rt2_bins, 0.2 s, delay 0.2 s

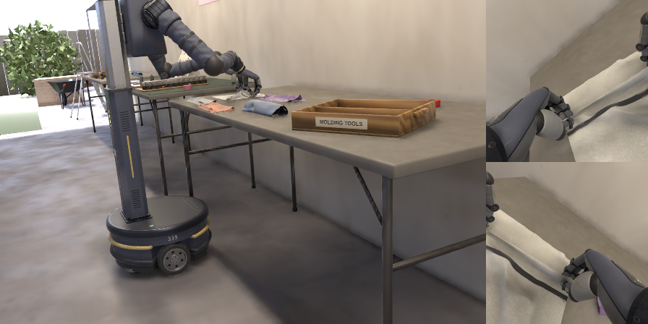R 550 -105 823, 4 5 -100, 99 -10 4, 0, tips 16 44 121, 21 58 124, 4 58 124, -12 56 121, -28 58 110. L 572 99 823, 4 -7 -100, -99 10 -5, 1, tips 17 -42 122, 21 -58 124, 4 -58 124, -13 -55 122, -28 -57 109. Base. Camera -506 -2321 1086, 39 89 -25, 90 -42 -8

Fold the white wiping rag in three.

0 126 128 149 127 123 128 255 128 129 128 128 127 128 128 128 128 128 128 128 128 127 128 126 128 150 127 123 128 255 128 127 128 128 128 128 128 128 128 128 128 128 128 128 128 128 128 128
